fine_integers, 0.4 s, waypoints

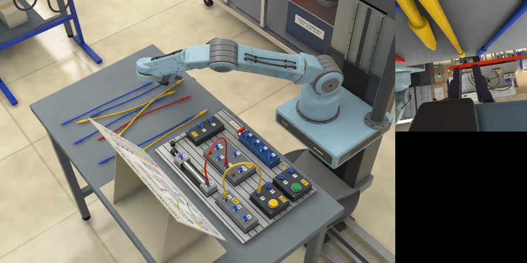R 412 -434 42, -72 -11 -68, 16 -99 0, 20. Base. Camera 1201 881 1398, -37 -56 -74, -80 60 -5
41198,-43442,4159,28182,2315,-12249,1956,0,0,0

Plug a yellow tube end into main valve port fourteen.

41271,-43318,1517,28192,2310,-12190,1956,0,-17,0
